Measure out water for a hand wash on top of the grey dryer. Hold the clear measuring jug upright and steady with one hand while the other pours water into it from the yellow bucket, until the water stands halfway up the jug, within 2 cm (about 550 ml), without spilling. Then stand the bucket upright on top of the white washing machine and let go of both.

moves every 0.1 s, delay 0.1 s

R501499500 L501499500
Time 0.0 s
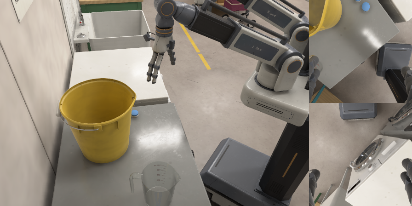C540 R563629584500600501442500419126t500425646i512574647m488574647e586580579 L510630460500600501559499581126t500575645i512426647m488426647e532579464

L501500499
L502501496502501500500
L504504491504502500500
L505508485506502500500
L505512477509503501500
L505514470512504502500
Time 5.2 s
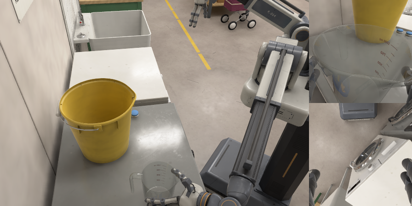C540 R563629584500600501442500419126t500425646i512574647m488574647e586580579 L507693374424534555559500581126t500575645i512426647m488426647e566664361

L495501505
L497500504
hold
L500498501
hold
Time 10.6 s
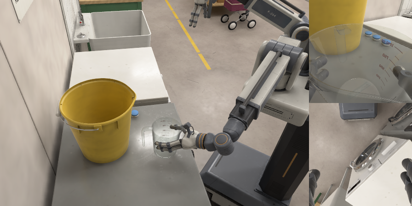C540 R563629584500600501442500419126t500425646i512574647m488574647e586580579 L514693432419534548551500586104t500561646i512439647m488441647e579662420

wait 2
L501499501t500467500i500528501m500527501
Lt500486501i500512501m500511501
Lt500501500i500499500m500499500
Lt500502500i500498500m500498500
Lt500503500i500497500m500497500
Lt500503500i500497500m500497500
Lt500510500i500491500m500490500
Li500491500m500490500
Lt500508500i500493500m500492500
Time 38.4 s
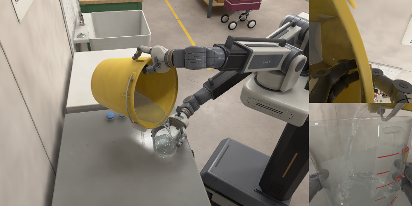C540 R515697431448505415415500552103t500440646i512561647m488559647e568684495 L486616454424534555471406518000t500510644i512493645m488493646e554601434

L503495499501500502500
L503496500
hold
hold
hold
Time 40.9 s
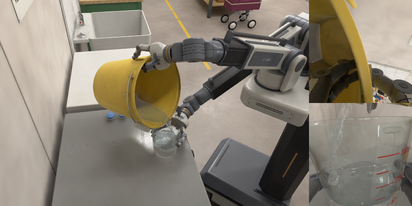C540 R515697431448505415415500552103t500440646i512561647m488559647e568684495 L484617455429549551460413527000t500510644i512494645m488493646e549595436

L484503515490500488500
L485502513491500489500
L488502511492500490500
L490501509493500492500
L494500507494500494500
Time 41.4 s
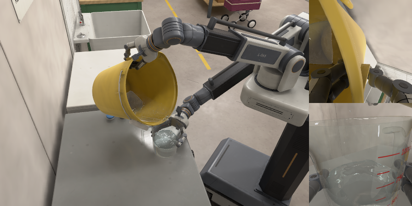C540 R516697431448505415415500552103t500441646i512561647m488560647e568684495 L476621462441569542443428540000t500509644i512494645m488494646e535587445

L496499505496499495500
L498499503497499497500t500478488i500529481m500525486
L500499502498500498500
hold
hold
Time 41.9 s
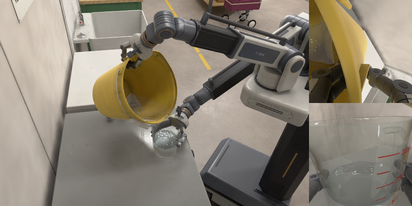C540 R515697431448505415415500552103t500441646i512561647m488560647e568684495 L475622463445574539440432543000t500510644i512494645m488494646e531586447

hold
L502496500
hold
hold
L502496501
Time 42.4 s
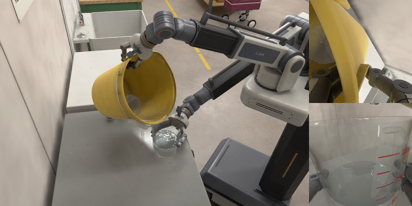C540 R515697431448505415415500552103t500441646i512561647m488560647e568684495 L475622463445574539440432542000t500510644i512494645m488494646e531586447

hold
hold
hold
hold
hold
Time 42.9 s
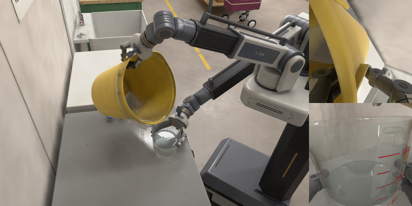C540 R515697431448505415415500552103t500441646i512561647m488560647e568684495 L474622463444574539440432542000t500510644i512494645m488494646e531586447

hold
hold
hold
hold
hold
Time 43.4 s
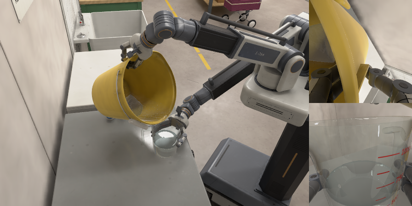C540 R515697431448505415415500552103t500441646i512561647m488560647e568684495 L474622463445574539440432543000t500510644i512494645m488494646e531586447

hold
hold
L502496501
L502496503499502499500
L502496506498503498500
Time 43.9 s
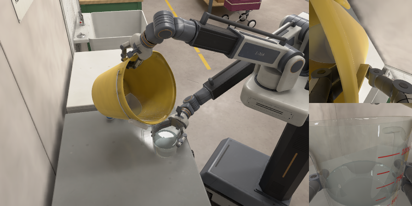C540 R515697431448505415415500552103t500441646i512561647m488560647e568684495 L475622463445574539440433543000t500510644i512494645m488494646e531585448

L502496509498505498500
L502496512497506497500
L502495514496508496500
L501495517495509495500
L501496520494510494500
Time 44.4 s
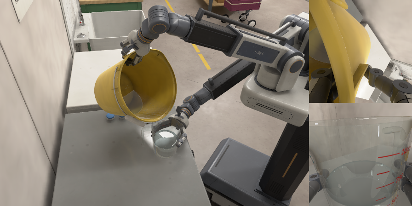C540 R515697431448505415415500552103t500441645i512561647m488560647e568684495 L475622470456580541442440555000t500510644i512494645m488494646e526582451

L502496524493511493500
L502496526492513492500m500525484
L502497529491514492500
L501498531489515492500
L502499533488515492500
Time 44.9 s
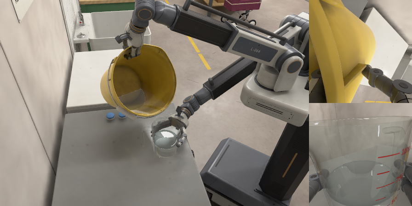C540 R515697431448505415415500552103t500441645i512561647m488560647e568684495 L475623483474589536449455573000t500510644i512493646m488494646e515577464

L503499535486516492500
L503501537485517493500
L503502539484518493500
L503504540484518494500
L504505541483519494500
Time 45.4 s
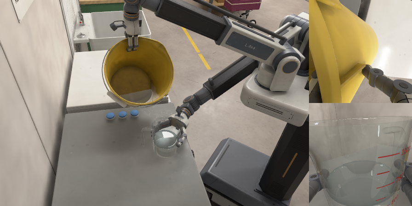C540 R515697431448505415415500552103t500441645i512561647m488560647e568684495 L476626501493598518470481593000t500510644i512493646m488494646e505575489

L505508542483519496500
L505510541483519497500
L505511540483519499500
L505511540484520500500
L506513540484520501500
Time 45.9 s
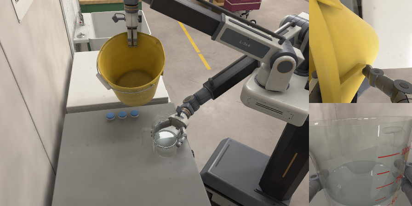C540 R515697431448505415415500552103t500441645i512561647m488560647e568684495 L479634522498600491506509599000t500511644i512494646m488494646e503580518

L506514539485520501500
L506514538486520503500
L505515537486520504500
L505515536487519505500
L505514535488519505500
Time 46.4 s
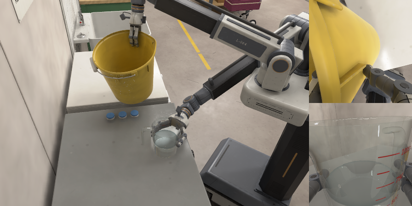C540 R515697431448505415415500552103t500441645i512561647m488560647e568684495 L480644540488596474538529588000t500511645i512495645m488495645e509590543

L505513533489518505500
L504512532489518506500
L503511530490518506500t500475487m500523486
L502510529492517506500
L501509527493516506500
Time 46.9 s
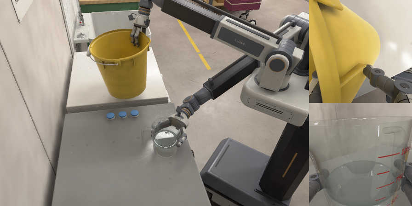C540 R515697431448505415415500552103t500441645i512561647m488560647e568684495 L481651554474591469558541571000t500512645i512495645m488495645e518599559

L501509525494515506500
L501510523495515505500
L500513521496514505500
L499514519497512505500
L499514517497511504500
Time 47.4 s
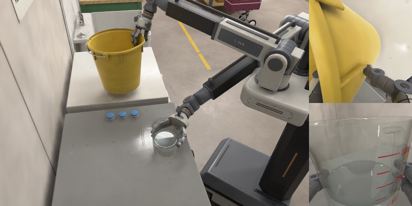C540 R515697431448505415415500552103t500441645i512561647m488560647e568684495 L479660566461588473572547551000t500512645i512495645m488495646e523607566

L499511515497510504500
L499507513498509504500
L499504510498507504500
L499503508498505503500
L500502506498504503500
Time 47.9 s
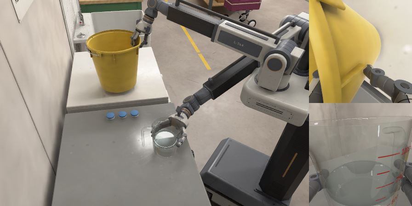C540 R515697431448505415415500552103t500441645i512561647m488560647e568684495 L478665571458588478578548541000t500512645i512496645m488495645e524613569

L501502504
L502501502
L502502501
L502501500499500504500
L502501500
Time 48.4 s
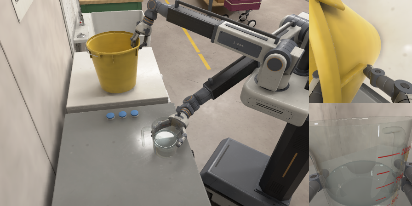C540 R515697431448505415415500552103t500441645i512561647m488560647e568684495 L478667572457588478578548540000t500512645i512495645m488495645e524615570

L502500500
L502500500
hold
hold
hold
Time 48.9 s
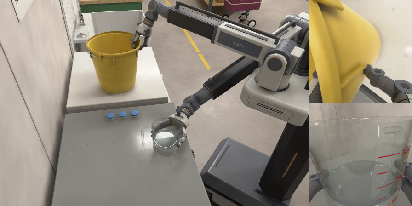C540 R515697431448505415415500552103t500441645i512561647m488560647e568684495 L478668572456587479577549540000t500512645i512495645m488495645e525616569

L502495501500500501500
hold
hold
L502496500
Rt500535499i500470500m500471500 L501499500498500501500t500477489i500524484m500520488
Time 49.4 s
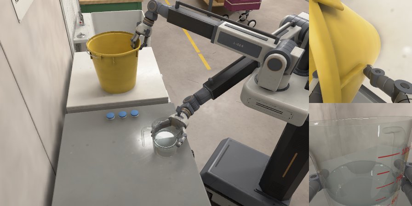C540 R515697431448505415415500552103t500441645i512561647m488560647e568684495 L478668572457588480578547541000t500512645i512495645m488496645e524615569

Rt500516501i500487501m500487501 Lt500489496i500512494m500509496
Rt500499500i500501500m500501500 Lt500501500i500499500m500499500
Rt500498500i500501500m500501500 L502498500t500502500i500499500m500498500
Rt500497500i500502500m500502500 Lt500503500i500498500m500497500
Rt500497500i500503500m500503500 Lt500503499i500497499m500497499
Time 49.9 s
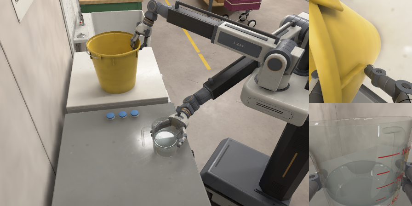C540 R515697431448505415415500552108t500438645i512564647m488562647e568684495 L478668572457588479578548541005t500515645i512493646m488493646e524616569

Rt500489500i500510500m500510500 Lt500510500i500487500m500487500
Rt500487500m500511500 Lt500520500i500475500m500475500
Rt500491500 Lt500525501i500467500m500469500
Ri500502500 Lt500527500i500470500m500471500
Lt500526500i500473500m500473500
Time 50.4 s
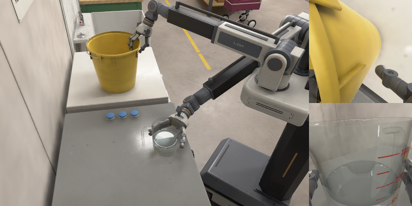C540 R516697431448505415415500552126t500425645i512574646m488574647e568684495 L478668572456587478577549540060t500540646i512462646m488463646e524616569

Lt500525500i500475500m500474500
Lt500527500i500476501m500477501
Lt500520500i500482501m500482501
Lt500511500i500487500m500487500
Lt500504499i500494499m500492499
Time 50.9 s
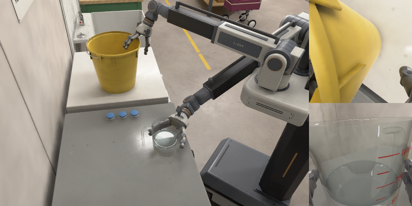C540 R516697431448505415415500552126t500425645i512574646m488574647e568684495 L478668572456587478577549540126t500575646i512429647m488430647e524616569

Lt500500499
hold
hold
hold
hold
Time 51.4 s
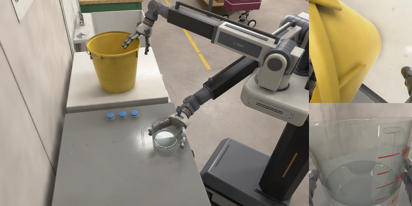C540 R516697431448505415415500552126t500425645i512574646m488574647e568684495 L478668572456587478577549540126t500575645i512426647m488426647e524616569

R503498502 L502496500
R505498506 L502492500499500501500
R509498514 L504482501498500501500t500500501
R514497522 L505471503
R520495531 L507458504
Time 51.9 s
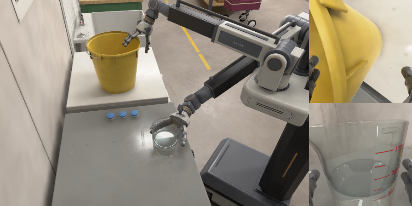C540 R519697436448505415415500552126t500425645i512574646m488574647e571683499 L479662572456587477577550540126t500575645i512426646m488426647e526611570

R525492539 L509449504
R528489545 L512446501500500499500
R530485549 L514448496501500498500
R530482549 L514458479502499495500
R529480547 L512469460503498491500
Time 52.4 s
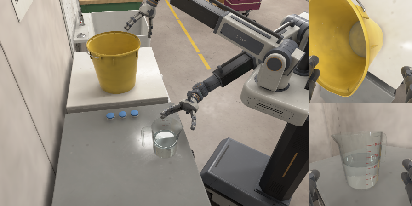C540 R532691458448505415415500552126t500425645i512574646m488574647e586677519 L484638570458588478578547540126t500575646i512426646m488426647e529590568

R525479540 L510481444505498489500
R521480532 L510490437506498488500
R515484522 L513498432508498488500
R510489515 L514502429509498488500
R505494507 L516506428511498489500
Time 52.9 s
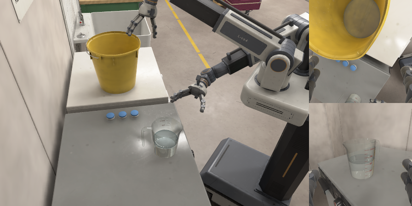C540 R541683473448506415415500552126t500425645i512574646m488574647e596670531 L489634539477597488584526547126t500575646i512426646m488426646e525583536

R502497503 L518509428512497490500
L521511429513497492500
L523513430513497493500
L525514431514497494500
L526515432516496496500
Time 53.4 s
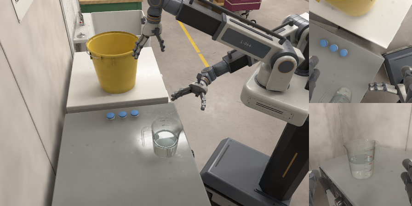C540 R542683474448505415415500552126t500425645i512574646m488574647e596669532 L499640504491599510584502554126t500575646i512426646m488426646e529588496

L527515433517496498500
L529516435517495500500
L530516437517495502500
L531515438518494504500
L531515439518493507500
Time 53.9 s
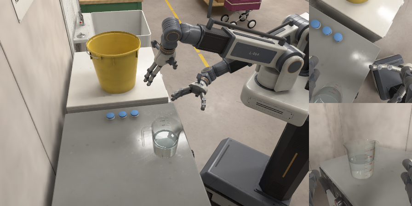C540 R542683474448505415415500552126t500425645i512574646m488574647e596669532 L514649469486590542579484559126t500575646i512426646m488426646e544599456

L531515441518492509500
L531515443517491512500
L530515445516490515500
L529516447514488517500
L527516449513486519500
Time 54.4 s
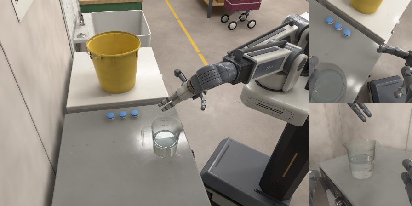C540 R542683474448506415415500552126t500425645i512574646m488574647e596669532 L526656444461570560573484567126t500575646i512426646m488426646e569616424

L524517454510486519500
L521518459508486520500
L516519467505486518500
L512519475504487516500
L507518484502489513500
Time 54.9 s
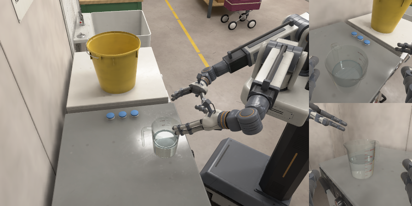C540 R542683474448506415415500552126t500425645i512574646m488574647e596669532 L535666423426542553557496582126t500575646i512426646m488426646e591635412

L504517490501491510500
L501513495500494507500
L500509498500496504500
L500504500
L500501501
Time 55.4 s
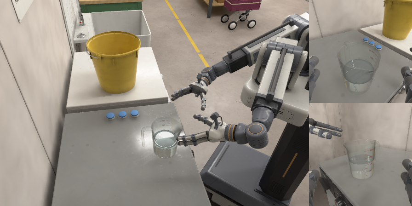C540 R542683474448506415415500552126t500425645i512574646m488574647e596669532 L535671421419534547550500587126t500575646i512426646m488426646e596644414

hold
hold
hold
hold
hold
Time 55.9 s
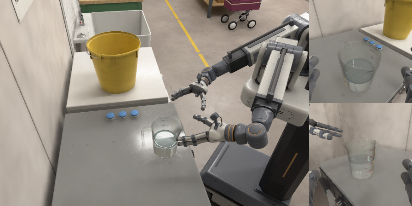C540 R542683474448505415415500552126t500425645i512574646m488574647e596669532 L535671421419534547550500587126t500575646i512426646m488426646e596644414

R500499501 L500499501
hold
L500499501
L500499501
hold
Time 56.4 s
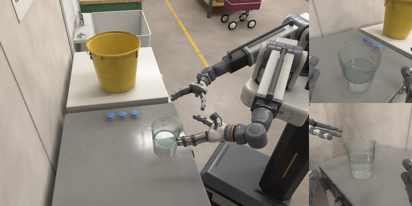C540 R541683474448505415415500552126t500425645i512574646m488574647e596669532 L534671421419535547550500586126t500575646i512426646m488426646e596644414

hold
L499505501
L497512501
L493522503
L489529505
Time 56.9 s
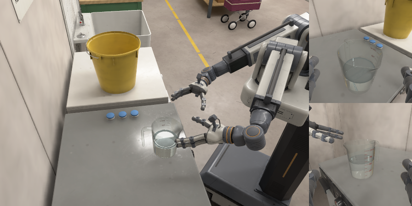C540 R542683474448506415415500552126t500425645i512574646m488574647e596669532 L532678421419534547550500587126t500575646i512426646m488426646e595648414

L483533510
L478531513
L475524515
L475516515499500500500
L477510515
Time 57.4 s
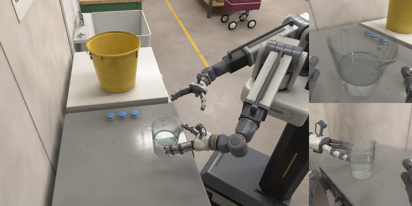C540 R541683474448506415415500552126t500425645i512574646m488574647e596669532 L522690427419534547550500586126t500575646i512426646m488426646e586660417

L480507513
L484505510
L489503507
L493502505
hold
